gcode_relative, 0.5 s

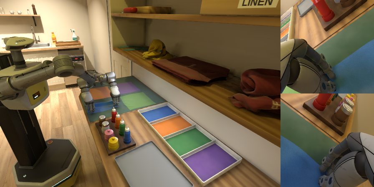R 502 2 19, 0 0 -100, 51 -86 0, 6, tips 17 40 134, 26 62 135, 6 62 135, -11 44 71. L 667 107 19, 0 0 -100, -51 86 0, 5, tips 17 -40 135, 25 -61 135, 6 -62 135, -11 -43 70. Base. Camera 902 -1001 699, -2 89 -46, 100 3 2

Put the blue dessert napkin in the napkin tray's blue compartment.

T1 G91 G1 X0.0 Y0.6 Z6.8 A0.0 B0.0 C0.0 S5.6
T2 G91 G1 X-1.0 Y0.1 Z7.6 A0.4 B0.0 C-0.4 S6.5
T2 M100 (thumb) -0.9 0.4 0.1
